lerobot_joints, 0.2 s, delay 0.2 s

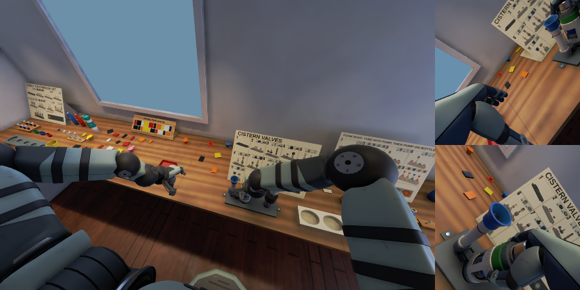R joints 113 -4 40 101 40 22 5, 508 -12 124, -1 -1 -100, 99 10 -1, 47, tips 15 12 105, 17 71 106, 2 72 105, -11 68 103. L joints 147 64 14 135 35 27 -45, 415 288 192, 0 -1 -100, -100 9 0, 81, tips 13 10 103, 18 -89 104, 3 -89 105, -11 -90 102. Torso joints 834. Base. Head 16 44. Camera 132 25 751, 69 20 -70, 28 -96 0
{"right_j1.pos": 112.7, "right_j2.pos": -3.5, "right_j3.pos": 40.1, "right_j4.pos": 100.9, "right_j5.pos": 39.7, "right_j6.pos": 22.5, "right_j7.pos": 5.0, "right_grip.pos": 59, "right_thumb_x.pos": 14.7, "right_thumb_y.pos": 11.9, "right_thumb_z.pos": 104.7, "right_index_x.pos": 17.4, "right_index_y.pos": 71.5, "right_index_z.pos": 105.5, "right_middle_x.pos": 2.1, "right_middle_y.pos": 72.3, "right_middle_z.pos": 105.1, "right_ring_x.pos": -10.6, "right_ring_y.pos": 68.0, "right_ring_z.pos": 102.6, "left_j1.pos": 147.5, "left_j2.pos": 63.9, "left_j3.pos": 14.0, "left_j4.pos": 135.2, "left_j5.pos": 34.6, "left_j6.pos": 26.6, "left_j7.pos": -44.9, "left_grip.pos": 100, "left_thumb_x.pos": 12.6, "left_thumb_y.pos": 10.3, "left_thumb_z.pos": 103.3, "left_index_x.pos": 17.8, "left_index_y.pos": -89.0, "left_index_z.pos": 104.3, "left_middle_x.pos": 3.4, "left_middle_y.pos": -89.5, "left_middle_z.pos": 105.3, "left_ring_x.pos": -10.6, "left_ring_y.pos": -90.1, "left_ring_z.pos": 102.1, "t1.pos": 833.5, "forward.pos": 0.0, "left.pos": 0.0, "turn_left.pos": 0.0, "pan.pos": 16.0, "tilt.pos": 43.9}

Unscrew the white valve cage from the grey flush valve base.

{"right_j1.pos": 114.0, "right_j2.pos": 6.2, "right_j3.pos": 28.1, "right_j4.pos": 99.3, "right_j5.pos": 1.5, "right_j6.pos": 8.9, "right_j7.pos": -48.1, "right_grip.pos": 43, "right_thumb_x.pos": 14.4, "right_thumb_y.pos": 15.7, "right_thumb_z.pos": 104.7, "right_index_x.pos": 17.1, "right_index_y.pos": 68.5, "right_index_z.pos": 105.3, "right_middle_x.pos": 2.0, "right_middle_y.pos": 70.6, "right_middle_z.pos": 105.0, "right_ring_x.pos": -10.8, "right_ring_y.pos": 67.4, "right_ring_z.pos": 102.7, "left_j1.pos": 147.8, "left_j2.pos": 64.4, "left_j3.pos": 13.7, "left_j4.pos": 135.0, "left_j5.pos": 34.6, "left_j6.pos": 26.4, "left_j7.pos": -45.3, "left_grip.pos": 100, "left_thumb_x.pos": 12.6, "left_thumb_y.pos": 10.3, "left_thumb_z.pos": 103.3, "left_index_x.pos": 17.8, "left_index_y.pos": -89.0, "left_index_z.pos": 104.3, "left_middle_x.pos": 3.4, "left_middle_y.pos": -89.5, "left_middle_z.pos": 105.3, "left_ring_x.pos": -10.6, "left_ring_y.pos": -90.1, "left_ring_z.pos": 102.1, "t1.pos": 833.4, "forward.pos": 0.1, "left.pos": 0.2, "turn_left.pos": 0.0, "pan.pos": 16.0, "tilt.pos": 43.9}
